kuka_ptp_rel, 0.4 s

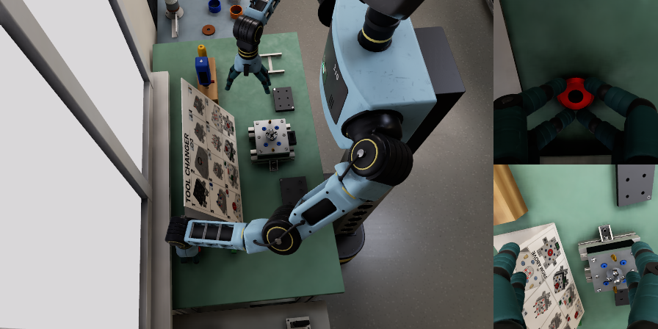R joints 10 75 -43 136 59 -72 -113, 301 -234 1030, 3 14 -99, -98 20 0, 112, tips 19 -66 131, 19 66 131, -19 66 131, -19 -66 131. L joints 38 20 -47 44 -137 68 103, 522 256 857, 0 0 -100, 2 100 0, 16, tips 20 16 129, 19 -17 130, -19 -8 128, -19 9 128. Torso joints 917. Base. Camera 340 538 2106, -1 -41 -91, -100 8 -2

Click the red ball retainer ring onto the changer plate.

R: PTP_REL {A1 -0.08, A2 0.13, A3 0.01, A4 0.00, A5 0.02, A6 0.17, A7 -0.04}
L: PTP_REL {A1 -0.22, A2 0.46, A3 0.02, A4 1.07, A5 -0.01, A6 0.48, A7 0.38}
L: GRIP(1.5)
L: SET_thumb({thumb_x -0.5, thumb_y 6.2, thumb_z 4.1})
L: SET_index({index_x 0.0, index_y -8.6, index_z 8.4})
L: SET_middle({middle_x 0.0, middle_y -8.9, middle_z 7.2})
L: SET_ring({ring_x 0.0, ring_y 8.9, ring_z 7.2})
